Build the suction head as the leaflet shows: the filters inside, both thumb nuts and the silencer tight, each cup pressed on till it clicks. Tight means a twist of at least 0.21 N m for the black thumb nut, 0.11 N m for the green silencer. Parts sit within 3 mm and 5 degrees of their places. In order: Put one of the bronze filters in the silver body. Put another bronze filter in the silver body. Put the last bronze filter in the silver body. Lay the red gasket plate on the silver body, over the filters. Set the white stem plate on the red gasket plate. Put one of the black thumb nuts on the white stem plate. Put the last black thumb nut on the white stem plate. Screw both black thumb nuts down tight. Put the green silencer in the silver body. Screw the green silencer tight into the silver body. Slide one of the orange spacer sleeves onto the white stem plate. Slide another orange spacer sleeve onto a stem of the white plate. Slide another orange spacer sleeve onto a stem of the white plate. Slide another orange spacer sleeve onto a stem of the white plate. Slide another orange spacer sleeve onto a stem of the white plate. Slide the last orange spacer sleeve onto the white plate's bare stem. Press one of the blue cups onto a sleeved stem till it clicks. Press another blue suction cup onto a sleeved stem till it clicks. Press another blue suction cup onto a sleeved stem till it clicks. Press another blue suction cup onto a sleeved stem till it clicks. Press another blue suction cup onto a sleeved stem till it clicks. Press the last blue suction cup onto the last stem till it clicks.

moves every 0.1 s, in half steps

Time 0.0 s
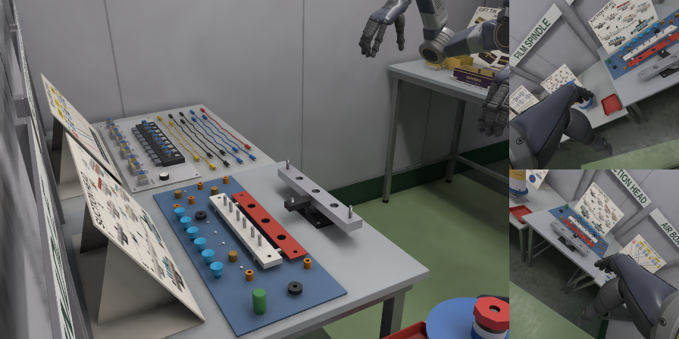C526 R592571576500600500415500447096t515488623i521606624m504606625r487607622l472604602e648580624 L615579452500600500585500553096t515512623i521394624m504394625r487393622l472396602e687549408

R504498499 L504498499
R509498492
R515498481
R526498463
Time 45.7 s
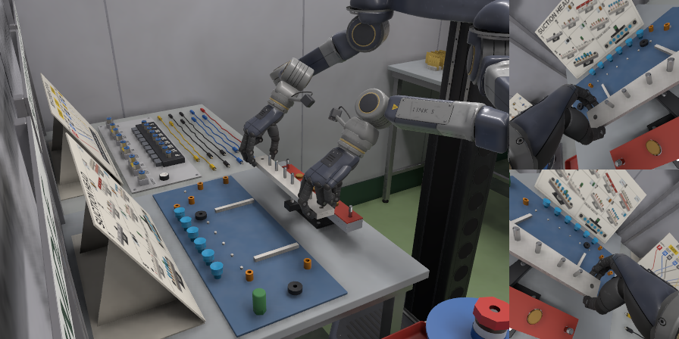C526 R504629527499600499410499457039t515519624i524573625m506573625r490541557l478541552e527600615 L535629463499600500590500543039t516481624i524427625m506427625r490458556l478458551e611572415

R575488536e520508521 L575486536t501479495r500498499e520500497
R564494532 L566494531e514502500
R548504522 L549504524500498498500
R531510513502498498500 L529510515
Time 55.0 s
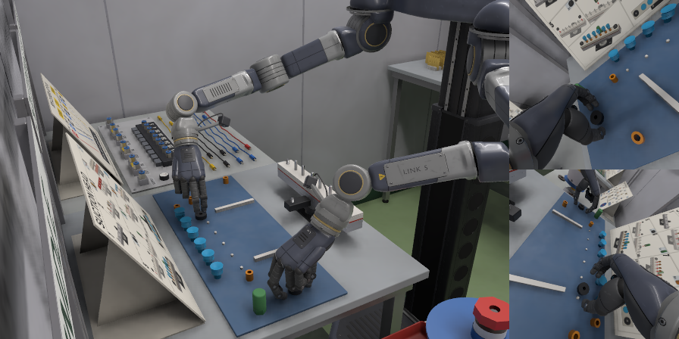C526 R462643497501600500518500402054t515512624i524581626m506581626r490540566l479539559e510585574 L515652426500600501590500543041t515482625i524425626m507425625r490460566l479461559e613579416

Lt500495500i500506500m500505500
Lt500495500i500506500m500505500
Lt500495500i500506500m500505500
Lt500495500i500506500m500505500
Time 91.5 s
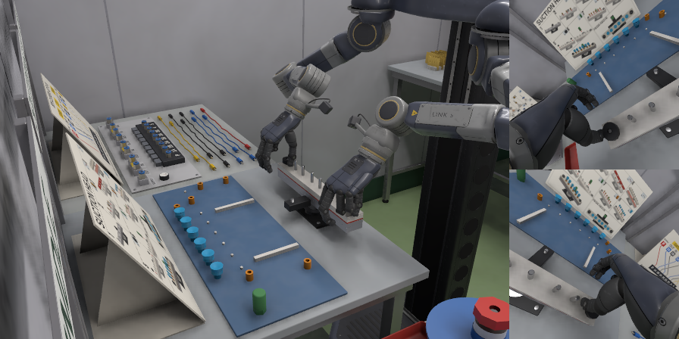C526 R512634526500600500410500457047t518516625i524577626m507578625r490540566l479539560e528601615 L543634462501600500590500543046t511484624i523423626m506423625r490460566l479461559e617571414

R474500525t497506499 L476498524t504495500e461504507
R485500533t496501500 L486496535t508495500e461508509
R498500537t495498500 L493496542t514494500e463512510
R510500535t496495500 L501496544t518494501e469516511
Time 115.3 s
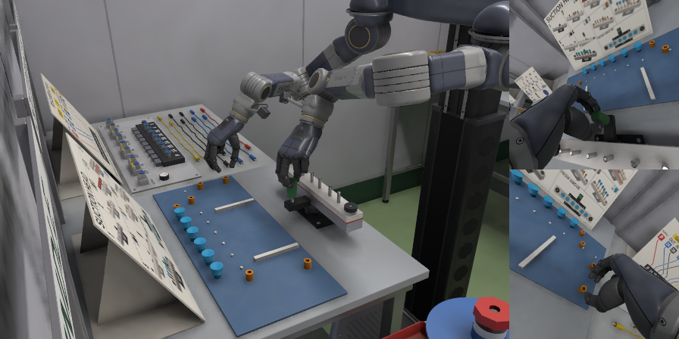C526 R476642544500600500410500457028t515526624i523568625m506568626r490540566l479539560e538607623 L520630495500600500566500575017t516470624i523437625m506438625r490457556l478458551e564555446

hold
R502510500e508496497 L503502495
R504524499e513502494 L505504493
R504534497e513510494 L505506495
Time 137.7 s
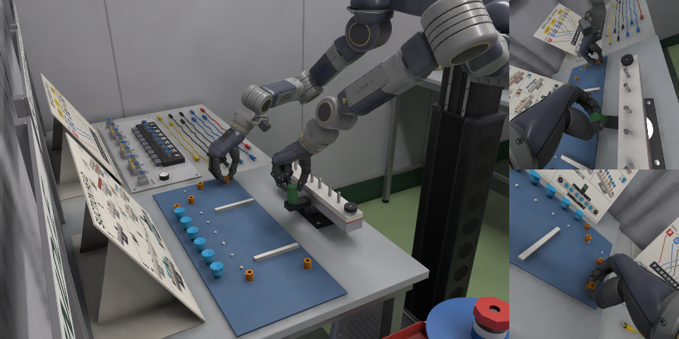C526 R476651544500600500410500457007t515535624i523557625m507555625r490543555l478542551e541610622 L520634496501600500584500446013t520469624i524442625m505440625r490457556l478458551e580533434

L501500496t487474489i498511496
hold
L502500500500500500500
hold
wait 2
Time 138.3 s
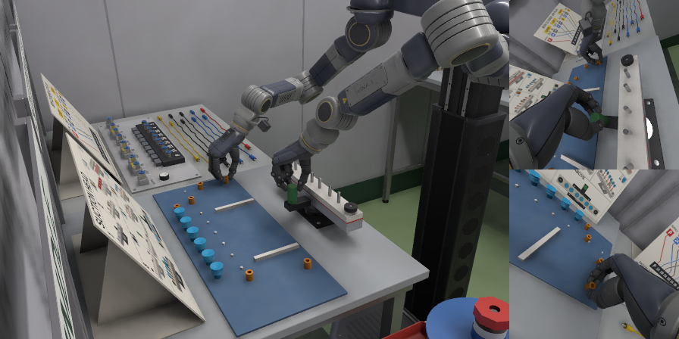C526 R476651544500600500410500457007t515535624i523557625m507555625r490543555l478542551e541610622 L520634496501600501584500446013t519469624i524443625m505439625r490457556l478458551e580534434

hold
Lt495486495i499505498m500507497
Lt499499500i500501500m500501500
Lt500501500i500499500m500499500
Lt499502500i500497500m500497500
Rt501512496 Lt498503500i500496500m500496500
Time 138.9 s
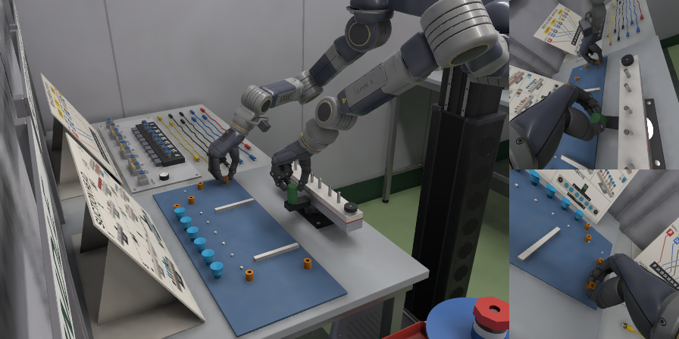C526 R476651544500600500410500457007t515535624i523557625m507555625r490543555l478542551e541610622 L520634496501600500584500446019t521473624i525440625m505437625r490457556l478458551e580533434

Lt497506500i501490500m500493500r500501502l500501501
Lt496508500i499489500m501492500r500502504l500501503
Lt496505500r500502507l501502506
Lt497501500
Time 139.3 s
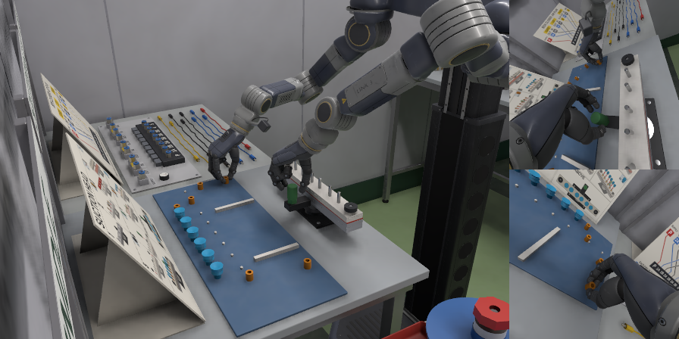C526 R476651544500600500410500457007t515535624i523557625m507555625r490543555l478542551e541610622 L519634496501600500584500446035t516480624i524429625m506429625r490459561l479460555e580533434

hold
L504500499t499498500r500500502l500500502
L501500496r500500502l500500502e503508493
L501500494498492500500r500500502e508520485
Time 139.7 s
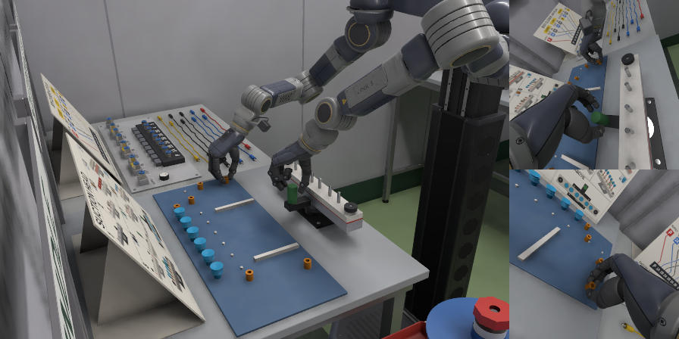C526 R476651544500600500410500457007t515535624i523557625m507555625r490543555l478542551e541610622 L519634495501600500585499447034t515478624i524429625m506429625r490459564l479461558e580534434

L502500498498474500500r500500502l500500502e511548472
L502500500500460502500e512572465
L502498500500454502500
L502498500500452500500
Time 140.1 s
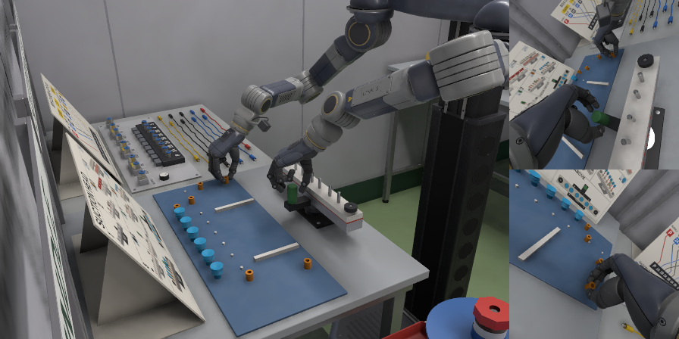C526 R476651544500600500410500457007t515535624i523557625m507555625r490543555l478542551e542610622 L519634495500600500597500474034t515478624i524429625m506429625r490459566l478461560e582546428

L500498502498434500500e473546511
L500498502498410500500e451548533
L500500502500394502500e433548558
L502500502500392500500e429542573
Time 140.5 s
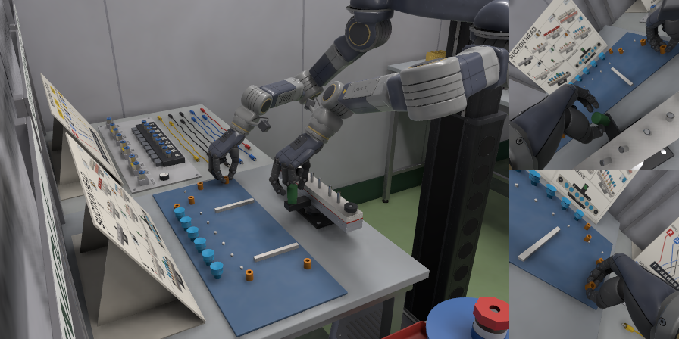C526 R476651544500600500410500457007t515535624i523557625m507555625r490543555l478542551e542610622 L519634495500600501591500541034t515478624i524429625m506429625r490459566l478461560e573557434

L504498501498424500500
L504500501498468498500
hold
hold
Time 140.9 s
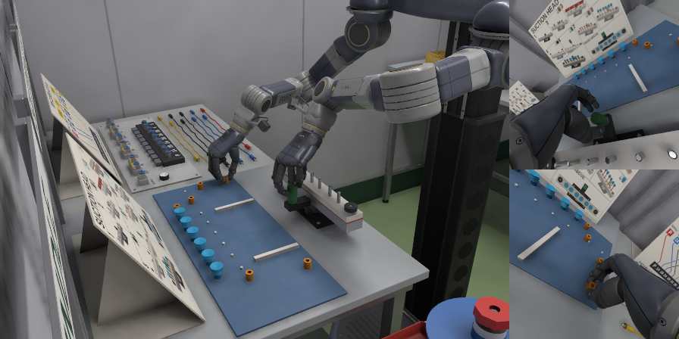C526 R476651544500600500410500457007t515535624i523557625m507555625r490543555l478542551e541610622 L519634495500600500578500562034t515478624i524429625m506429625r490459566l478461560e567560441

Lt500498500i500501500m500501500
Lt500495500i500504500m500505500
hold
Lt500496500i500504500m500505500
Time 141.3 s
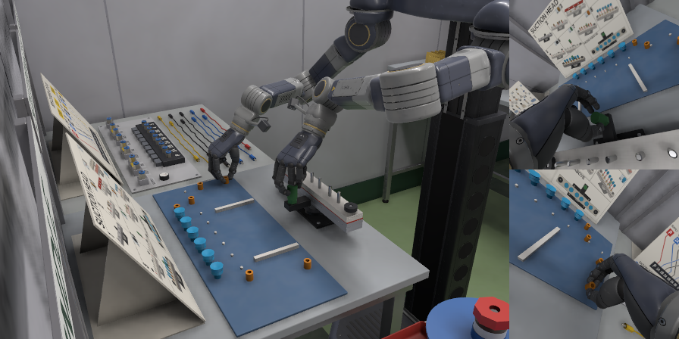C526 R476651544500600500410500457007t515535624i523557625m507555625r490543555l478542551e541610622 L519634495501600500579500562026t515474624i524432625m506433625r490459566l478461560e567560441

Lt500501500i500504500m500505500
Lt500501500i500504500m500505500
Li500504500m500505500
Li500504500m500505500
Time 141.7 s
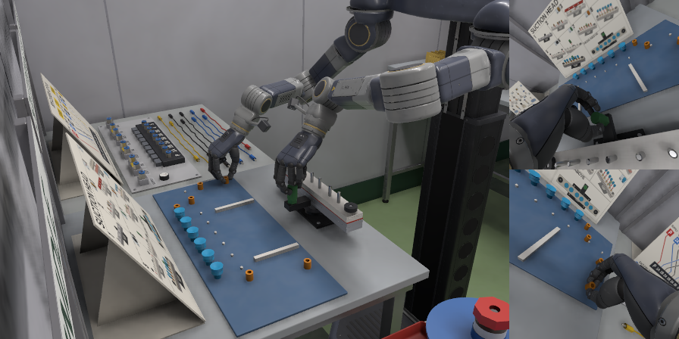C526 R476651544500600500410500457007t515535624i523557625m507555625r490543555l478542551e541610622 L519634495501600500579500562022t515475625i524437625m506439625r490459566l478461560e567560441

Li500504500m500505500
Li500504500m500499500
Li500505500
Li500503500
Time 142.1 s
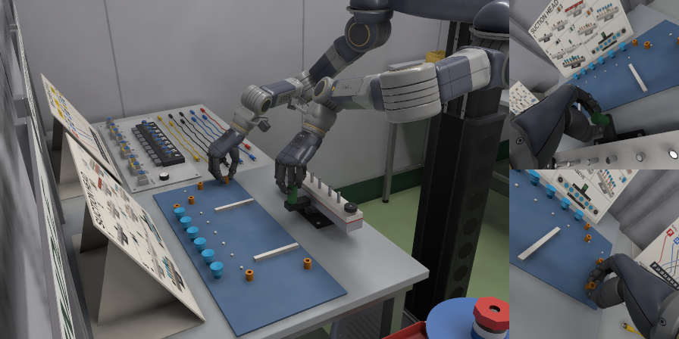C526 R476651544500600500410500457007t515535624i523557625m507555625r490543555l478542551e541610622 L519634495501600500579500562021t515475625i524441626m506438626r490459566l478461560e567560441

Lt501490498i499503499m500506498l501500499
Lt501482495i498507497m500510496r500500497l501500497
Ri499495499m499492496 Lt501485496i498506497m500508497
L504498499500516502500t501484496i499508497m500509497r500500497l501500497
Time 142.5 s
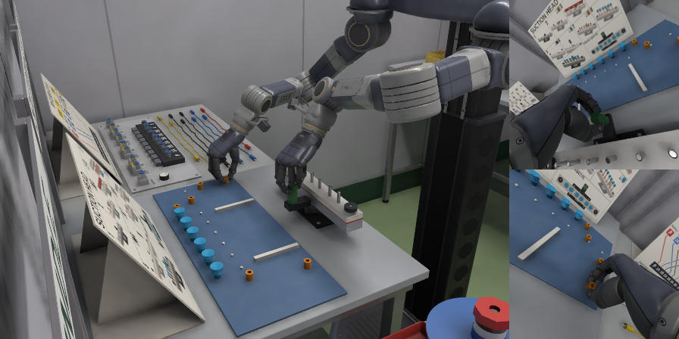C526 R476651544500600500410500457007t515535624i524558625m506555625r490543555l478542551e541610622 L519634495501600500580500561017t515473624i523441625m506440625r490459563l479461557e567560441

L502498500500540502500t501481495i499509497m499510496r500500497l501500498e524482472
L502498500500554500500t501481494l500500498
L502498500500558500500t499478493i498510496m500510495r500500497l500500498
L502498500500546500500t497476492i497512495m500511495r500500497l500500498e533484466
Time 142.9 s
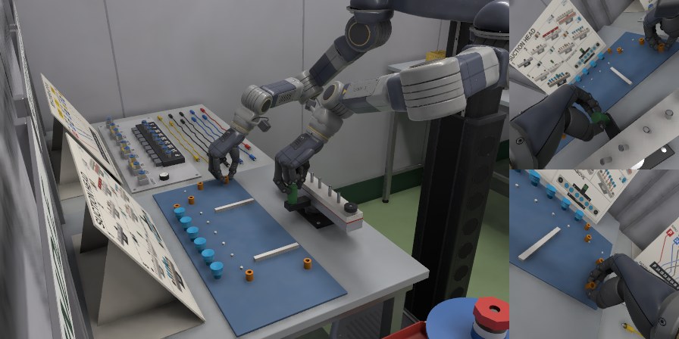C526 R476651544500600500410500457007t515535624i524558626m506555625r490543555l478542551e542610622 L519634495500600499597500526015t521472624i524440625m506442625r490460560l479461554e573557434

L502498500500530502500t495474490i497514494m500512494l500499498
L502498502500522502500t493474490i497515494r500499497l500499498
L502498502500520500500t492474490
L502498502502520500500t491474490l500499499
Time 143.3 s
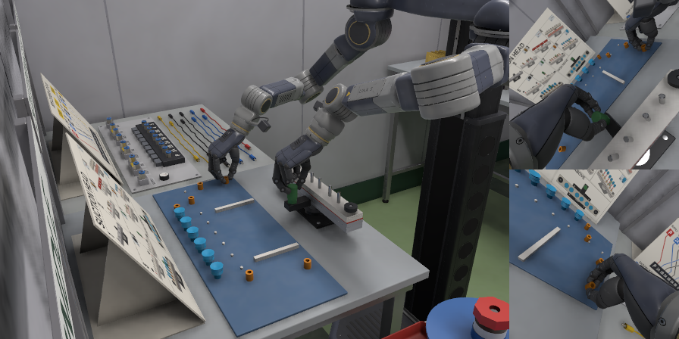C526 R476651544500600500410500457007t515535624i524558626m506555625r490543555l478542551e542609622 L519634495500600499600500510014t523471624i523440625m505443625r491459557l479460552e577555431

L502498502502520500500t489475490r499499499l500499499e513488492
L502498502500520500500
L502498500500496500500t487475490m501510495r499499499l500499499
hold
